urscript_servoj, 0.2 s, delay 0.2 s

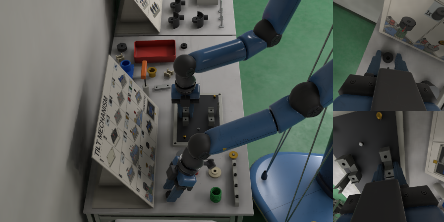R joints -4 16 79 0 -96 -61, 535 -182 31, -1 0 -100, 90 -43 -1, 27. L joints -11 38 38 0 -50 1, 715 93 20, 42 -8 -90, -18 -98 0, 37. Torso joints 785. Base. Camera 999 860 1286, -24 -63 -74, -92 39 -4
servoj([-0.0728, 0.2870, 1.3772, 0.0020, -1.6700, -1.0580]) # right
rq_move(182) # right
servoj([-0.1930, 0.6629, 0.6580, -0.0073, -0.8777, 0.0142]) # left
rq_move(154) # left
set_torso([0.785])
set_base([0.000, 0.000, 0.0000])

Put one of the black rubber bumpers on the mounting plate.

servoj([-0.0727, 0.2870, 1.3769, 0.0023, -1.6711, -1.0580]) # right
servoj([-0.1934, 0.6498, 0.6958, -0.0073, -0.9025, 0.0144]) # left
rq_move(210) # left
set_base([0.000, 0.000, -0.0001])
